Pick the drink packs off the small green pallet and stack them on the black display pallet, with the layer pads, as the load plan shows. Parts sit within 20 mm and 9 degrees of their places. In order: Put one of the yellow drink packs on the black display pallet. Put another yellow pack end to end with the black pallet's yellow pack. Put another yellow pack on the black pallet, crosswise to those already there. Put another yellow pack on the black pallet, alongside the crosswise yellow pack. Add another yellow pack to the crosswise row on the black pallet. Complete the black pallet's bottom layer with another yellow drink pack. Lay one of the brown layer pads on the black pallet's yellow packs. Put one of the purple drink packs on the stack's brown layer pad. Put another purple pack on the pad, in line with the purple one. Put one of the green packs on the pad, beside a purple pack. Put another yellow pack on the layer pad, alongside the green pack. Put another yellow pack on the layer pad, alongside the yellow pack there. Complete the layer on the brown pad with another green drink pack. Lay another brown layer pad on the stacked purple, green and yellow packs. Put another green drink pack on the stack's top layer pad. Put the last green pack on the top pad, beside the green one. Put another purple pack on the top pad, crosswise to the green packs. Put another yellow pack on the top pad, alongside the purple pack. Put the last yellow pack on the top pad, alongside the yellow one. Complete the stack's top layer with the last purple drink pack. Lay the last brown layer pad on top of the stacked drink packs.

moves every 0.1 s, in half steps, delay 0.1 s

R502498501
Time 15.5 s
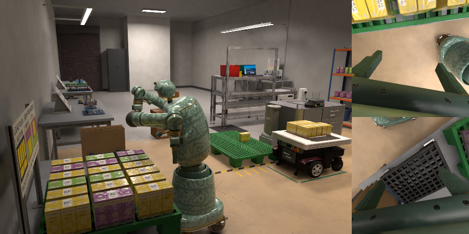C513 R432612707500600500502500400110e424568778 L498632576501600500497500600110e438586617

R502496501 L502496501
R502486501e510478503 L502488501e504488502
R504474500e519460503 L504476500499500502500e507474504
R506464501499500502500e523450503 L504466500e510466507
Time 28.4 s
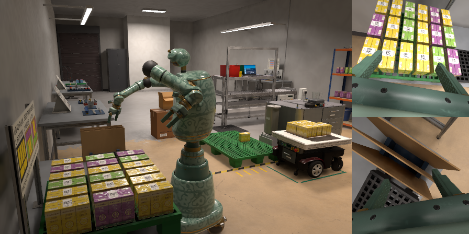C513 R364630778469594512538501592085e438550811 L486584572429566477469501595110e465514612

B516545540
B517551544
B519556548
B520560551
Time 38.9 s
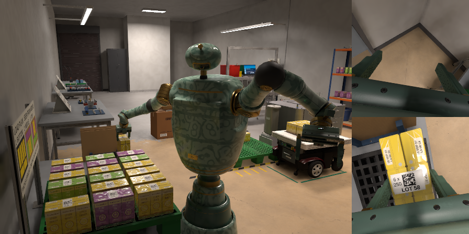C513 R398656733487594532593500537075e461576678 L616584450466566433411501546110e575514462

R500514498502500500510
R502504500500500500506
hold
hold
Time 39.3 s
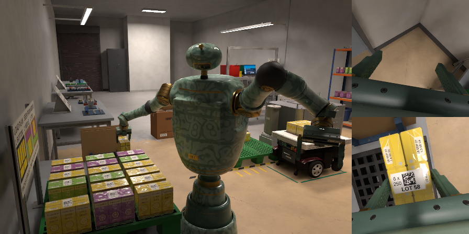C513 R398658733487594532593500537081e458579675 L617584449466566433411500546110e575514461

hold
hold
R500476500
R499452496
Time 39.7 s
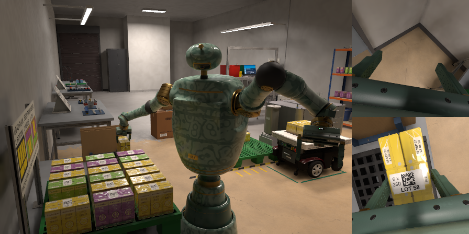C513 R398658733488594532593500537081e458579675 L616584450466566433411500546110e575514461

R495438472
R489434443e540460529
R481442418
R477456405
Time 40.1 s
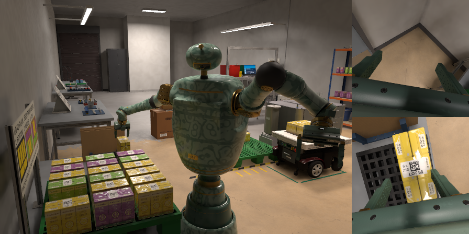C513 R396645725487594533593500537081e466571681 L617584450466566433411501546110e575514461

R475470397
R475476395498498500503
R478480392498496500500
R482484391498492499500e477474500
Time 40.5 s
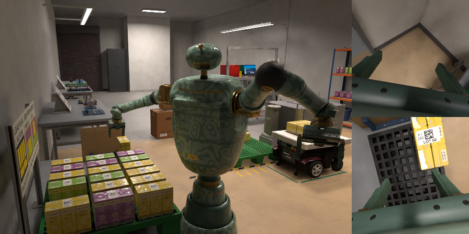C513 R391638703486594533593500537084e467564683 L616584450466566433411501546110e575514462

R486488388498488499500
R488492388498484499500
R489494387500482500500
R492494388500482500503e462478487
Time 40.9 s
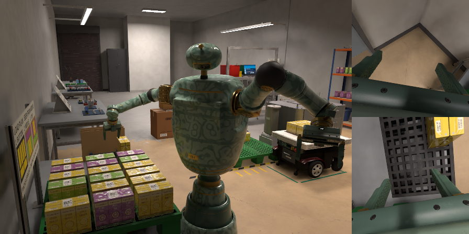C513 R388636680484594531589500546084e462560683 L616584450466566433411501546110e575514461

R494494388498482499500
R496496387498480499500
R494496388498480500500
R496498387500478500500e443482471
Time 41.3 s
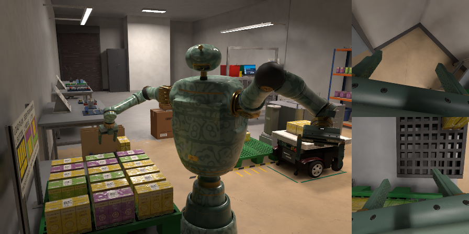C513 R387635656480594529581500558087e454556679 L616584450466566433411501546110e575514462

R498500387500474498500
R498500389500474498503
R499500391498472500500
R500500388498472500500
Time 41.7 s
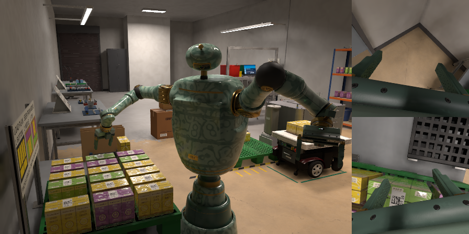C513 R386635632475594525569500572090e441553672 L616584450466566433411500546110e575514462

R500500388500470498500
R498500389500468500500
R500500388498468500500
R500498388498468500500
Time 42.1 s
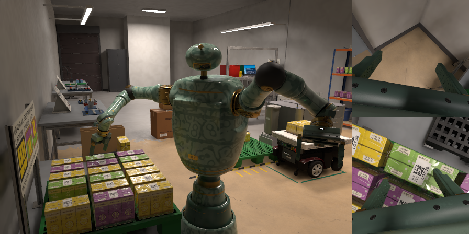C513 R385635608470594518551500586090e428553660 L616584450466566433411501546110e575514462

R500498388500468500500
R500498388500468500500
R500498388498468499500e461494419
R498498389498468499500e465494414
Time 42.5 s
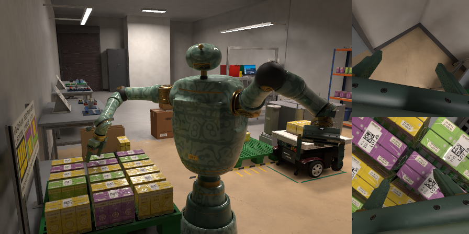C513 R385635584467594511529499596090e417553644 L616584450466566433411501546110e575514462

R498496389500468500500e471496412
R502498388500468500500e477500409
R500496388498470500500e482498416
R498496389498472500500
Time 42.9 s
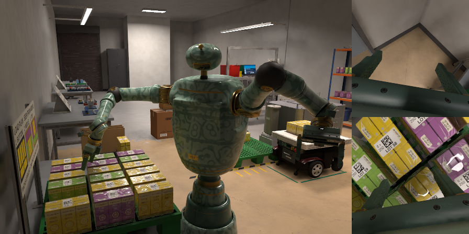C513 R385635559466594503506499600090e411551625 L616584450466566433411501546110e575514462

R498496389498474500500
R500494388498476500500
R500492388498478500500
R501492390500478500500
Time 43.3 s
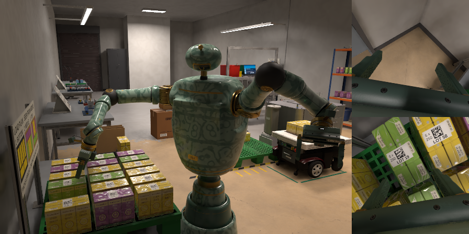C513 R384634535466594496487500599090e409552605 L616584450466566433411501546110e575514462

R503494390500480500500
R505492389498482500500
R507490391498482500500
R510490394498484500500
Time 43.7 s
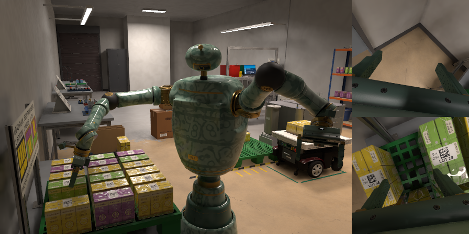C513 R385633511468594491473500596090e413554585 L616584450466566433411501546110e575514462

R512492404499486502500
R513490420499488502500
R510492444498492500500
R507494463498496500500
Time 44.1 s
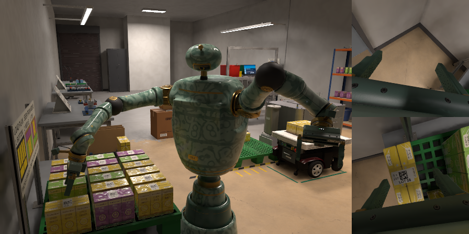C513 R388631492468594488464500593090e422557567 L616584449466566433411501546110e575514462

R501496481
hold
hold
R500500502
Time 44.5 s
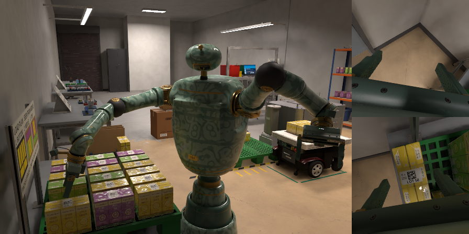C513 R388631488468594487463500593090e426559562 L616584450466566433411500546110e575514462

R500502502
R500514502500498500500
R500530502
R500542500
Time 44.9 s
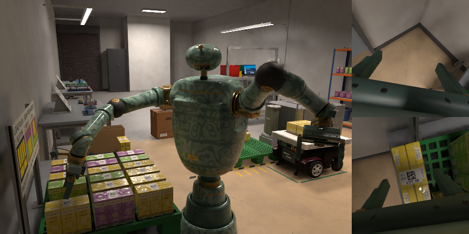C513 R388633488468594487462500592090e426559562 L616584450466566433411500546110e575514462

R500546500
R502546501
R502544501500498500500
R500536500
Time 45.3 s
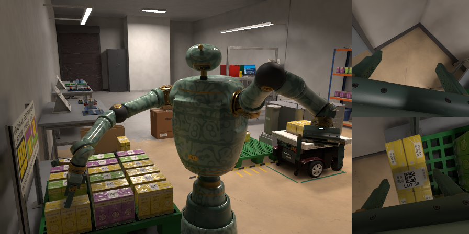C513 R388643489469594487462500592090e429566560 L616584450466566433411500546110e575514462

R500526500
R500512500
hold
hold
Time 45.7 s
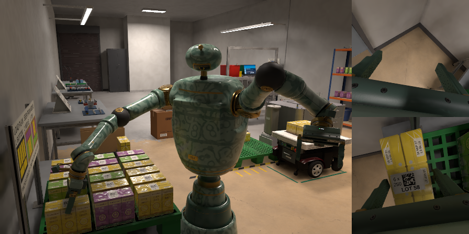C513 R388648488469594487461500592090e432570558 L616584450466566433411500546110e575514462

R500498502500500502473
hold
R500500500500500500500
hold
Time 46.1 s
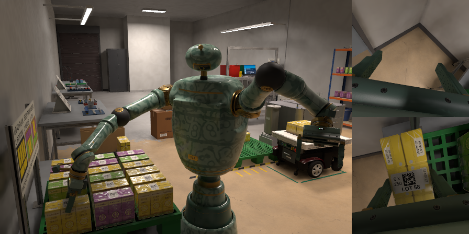C513 R388648488468594487461500592074e431570558 L616584450466566433411500546110e575514462

R498496500
R498476500
R498448500
R500406500
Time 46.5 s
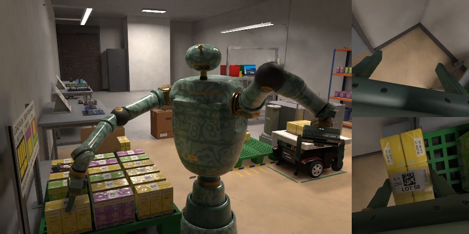C513 R388647489469594488461499592075e431569559 L616584449466566433411501546110e575514462

R502370500
R502360500497496503500
R499368502497492503500
R490390525498488500500
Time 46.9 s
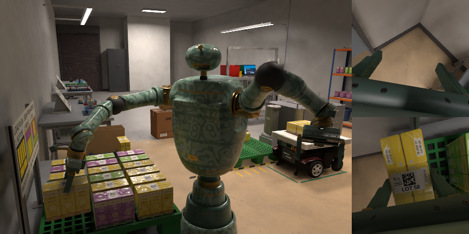C513 R388624489469594487459499591075e424555563 L616584449466566433411500546110e575514462

R480404553498488500500
R471424580497488503500
R467442595497486503500
R464454602498486500500e466468608
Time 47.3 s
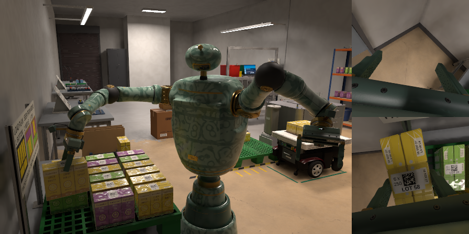C513 R384608501471594483450500587075e416544577 L616584449466566433411500546110e575514462

R467460604500484500500e476474605
R471464605499484502500e482482608
R476468607499484502500
R483470610498482500500
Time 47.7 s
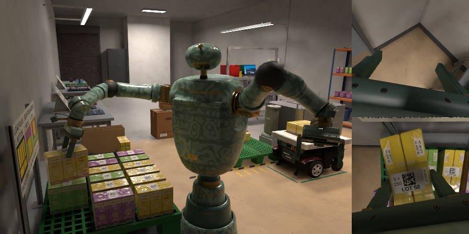C513 R377604524473594480440499580075e410540600 L616584449466566433411500546110e575514462

R489472608498480500500
R495474609499480502500
R502476611499480502500
R506480610498478500500
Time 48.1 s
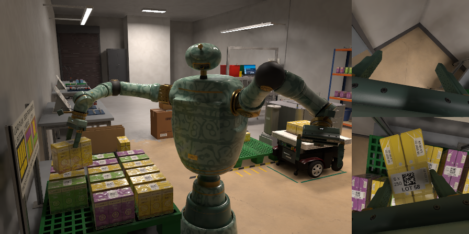C513 R375601547476594477429499570075e411541625 L616584449466566433411501546110e575514462

R510482611498476500500
R514484610497476503500
R516484610497476503500
R520486609499476502500
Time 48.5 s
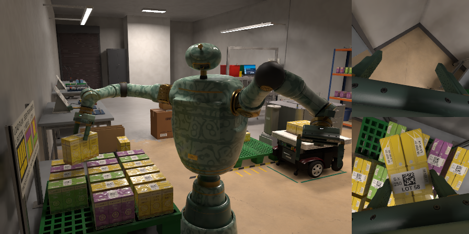C513 R377601571481594472417500556075e419546647 L616584450466566433411501546110e575514462

R522486608498474500500e566546580
R524488609498474500500e568548573
R526490607496474501500
R526492609497474503500
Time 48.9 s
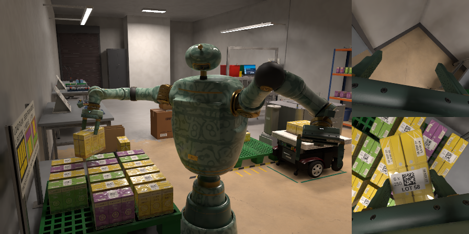C513 R382601594488594470408500538075e432555665 L616584450466566433411501546110e575514462

R526492609499474502500
R528494608499474502500e569514544
R527494607498474500500e568514538
R530496608498476500500
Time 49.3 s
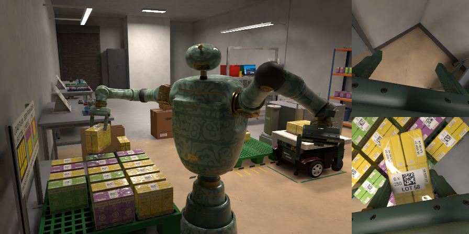C513 R387602617494594467402500519075e447560676 L616584450466566433411501546110e575514462

R530496608499478502500
R532500607499478502500
R531500606498478500500e551488520
R532502607500480500500
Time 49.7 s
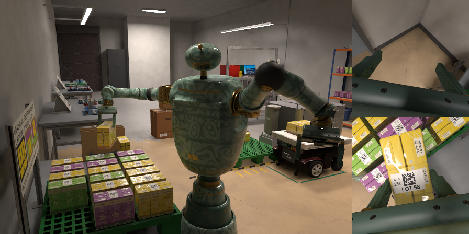C513 R394604640500594466400500501075e461558682 L616584450466566433411501546110e575514462

R534506607500480502500
R537514604500482502500
R538526598500482500500e533492508
R536540590500484500500
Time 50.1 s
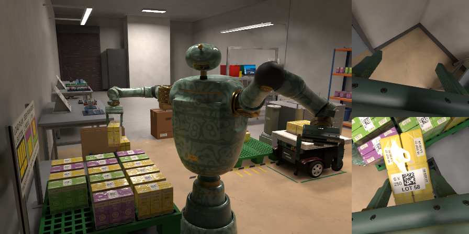C513 R401609663505594467401500486075e470555685 L616584450466566433411501546110e575514462

R536554582500484500500
R535566572500486500500
R534574561500486500500e506528499
R533582549500486500500
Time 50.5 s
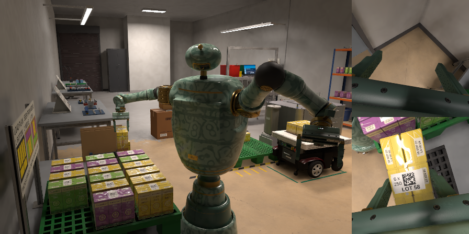C513 R408624679508594467403499474075e473557686 L616584450466566433411501546110e575514462

R531584540500488500500
R524578531501490498500
R520564522501492498500
R514542513500494500500
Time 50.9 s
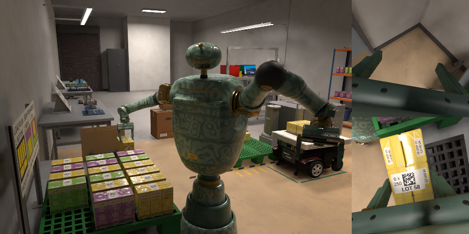C513 R414644687512594468406500466075e472565684 L616584450466566433411501546110e575514461

R510524508500496500500e497520495
R505504503
R502494501500498500500
hold
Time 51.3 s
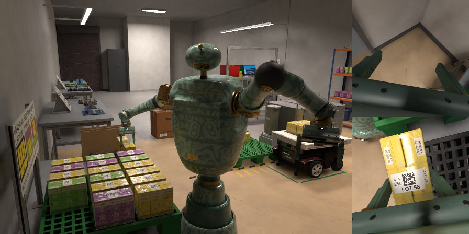C513 R416651688513594468407500463075e471570683 L616584450466566433411501546110e575514461

hold
R502488500
hold
R499494504
R497504513498502500500
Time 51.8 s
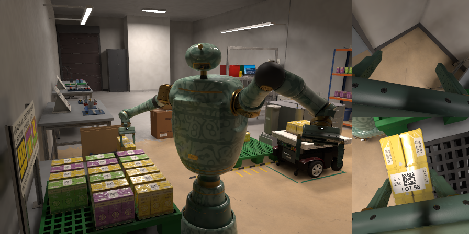C513 R416651688513594468407500462075e471570683 L616584450466566433411501546110e575514462

R494512516
R495514514
R498512507
R501510504
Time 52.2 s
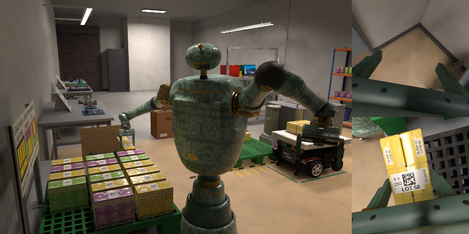C513 R415656691512594468407500463075e467573681 L616584450466566433411501546110e575514462

R500512500500500500510
R502508500500500502506
hold
hold
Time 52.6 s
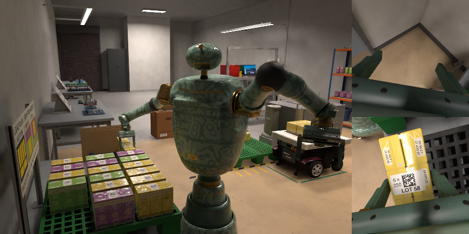C513 R415658691512594468407500463081e465575680 L616584450466566433411500546110e575514461

R500500500
hold
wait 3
R500474500502504500500
R500448498502510500500
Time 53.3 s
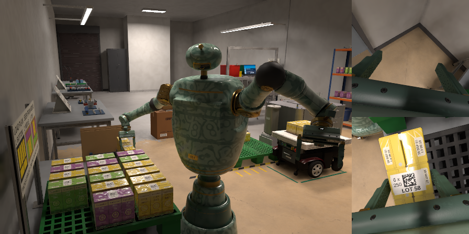C513 R415659691512594468407499463081e466575680 L616584450466566433411500546110e575514462

R494424493502514501500e532462521
R485410481502518501500e532460519
R466418457504520501500
R450436434504522501500
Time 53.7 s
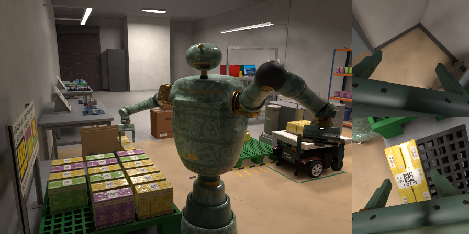C513 R413644689508595469404499473081e472567684 L617584450466566433411501546110e575514462

R438450421504524501500
R437456417506526500503e474500494
R437462417506528500500e465506491
R435468416506530500500e457508486
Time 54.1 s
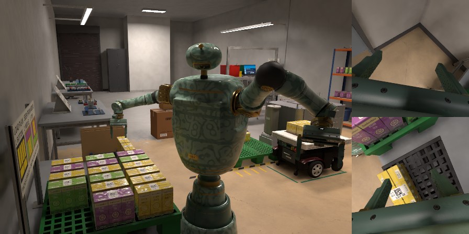C513 R401632674503596473401500490083e469563684 L616584450466566433411501546110e575514461

R432474414506534500500e450508482
R432478414508536500500e443504478
R435486416508536500500e437502473
R437492415508536498500e434498467
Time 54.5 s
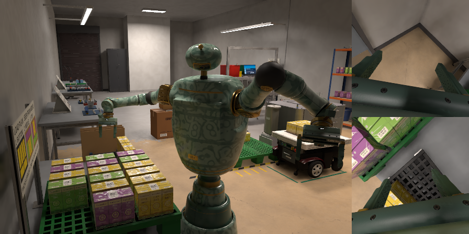C513 R386626656497598479401500515084e458565680 L616584450466566433411501546110e575514462

R439498417508538498500e428496461
R441502416508538498500e426488455
R447502415508538498500e425482449
R454502411507538496500e426462445
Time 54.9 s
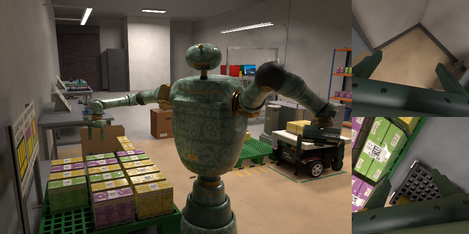C513 R373626638494599486409500541084e442563672 L616584450466566433411500546110e575514462

R461504405505538497500e424446437
R470508398505536497500e427444426
R478508392505536495500e432454414
R484508390505534495500e442470410
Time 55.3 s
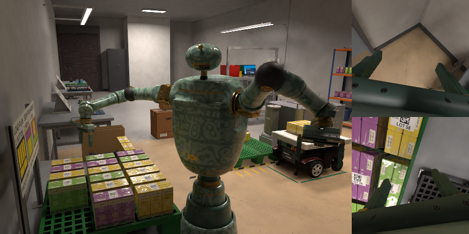C513 R364627617495600494423500564084e426553658 L616584450466566433411501546110e575514462

R490510389503532495500e452484411
R494510390503530495500
R499508391501526496500
R501506390501524498500
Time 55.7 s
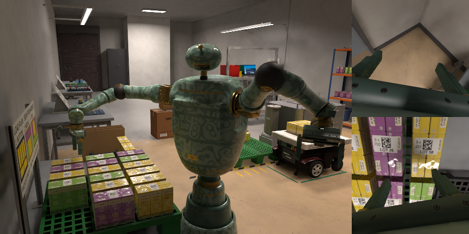C513 R361629594498600498441500581084e415548638 L616584450466566433411501546110e575514462

R503506390501522498500
R505506389501522498500
R508506401500518498500
R507504416500514500500
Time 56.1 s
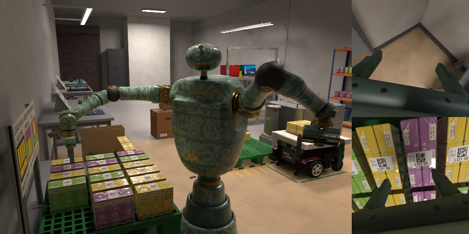C513 R361631570500600500456500590084e410549617 L616584450466566433411501546110e575514462

R505502439499510502500
R502502460499506502500
R499500482
R501498496500500500500
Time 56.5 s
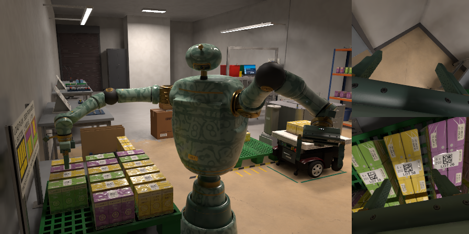C513 R362632556500600500464500593084e409551605 L616584449466566433411500546110e575514462

R500498502
hold
R500502502
R500516502500502500500
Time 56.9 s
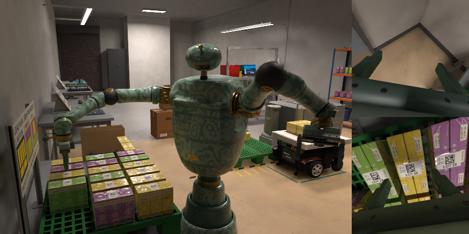C513 R362632555500600500464500593084e409551604 L616584450466566433411500546110e575514462

R499532502
R499542502500502500500
R500546502
R500546500
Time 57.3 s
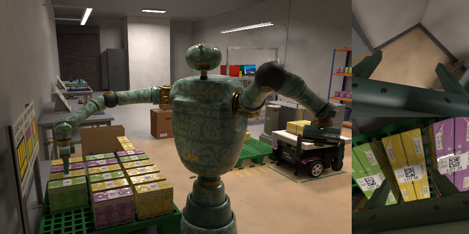C513 R362639555500600500465500594084e410555602 L616584450466566433411500546110e575514462

R500544500
R502536500
R500526502
hold
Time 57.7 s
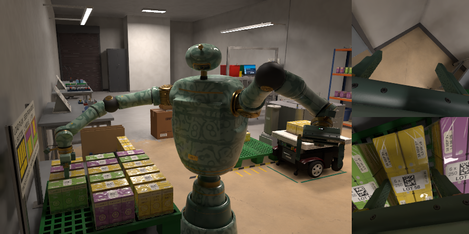C513 R362648556500600500465500594084e411561599 L616584450466566433411500546110e575514462

R500502500
hold
R500500500500500500479
hold
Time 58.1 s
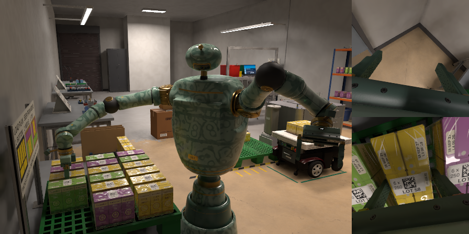C513 R362649555500600500465500594081e411562599 L616584450466566433411500546110e575514462

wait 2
R500496502
R500476502
R500450502
R500410498
